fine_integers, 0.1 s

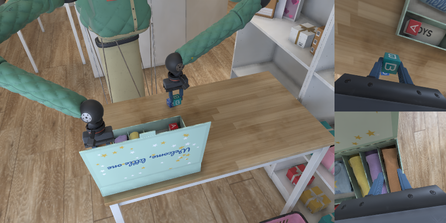R 788 -330 126, 22 -3 -97, -15 -99 0, 38. L 596 83 119, 0 1 -100, -11 -99 -1, 39. Base. Camera 1492 -335 962, -67 28 -68, 42 91 -4
78821,-32997,12609,30971,-2408,3502,3798,59607,8283,11909,-31310,1725,67,3885,0,0,0

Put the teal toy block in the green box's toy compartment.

78825,-32997,12620,30965,-2409,3519,3798,62294,4835,12169,-31335,2000,-23,2895,-3,3,3
